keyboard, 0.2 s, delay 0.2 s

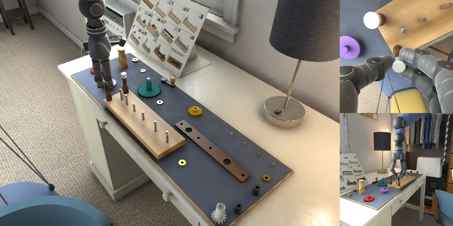R -230 580 835, 0 100 0, 11 0 -99, 8, tips 0 -16 177, 15 13 179, -15 16 179. Base. Camera 701, -1 66 75, 100 1 0

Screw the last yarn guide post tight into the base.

> d2 e17 x8 thumb 0 16 -6 index 0 -7 -5 middle 0 -12 -5
